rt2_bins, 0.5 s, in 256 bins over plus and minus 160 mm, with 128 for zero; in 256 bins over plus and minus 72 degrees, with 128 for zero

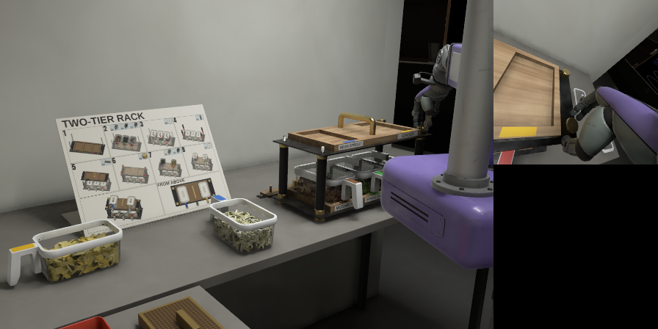R 641 -191 1007, 2 0 -100, 99 -16 2, 37, tips 15 19 122, 24 71 123, 6 71 123, -9 31 78, -18 32 70. Base. Camera -608 609 1274, 94 -20 -27, -21 -98 0

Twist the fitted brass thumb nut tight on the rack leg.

0 128 128 128 128 128 128 168 128 130 128 128 127 128 128 128 128 128 128 128 129 129 128 128 128 128
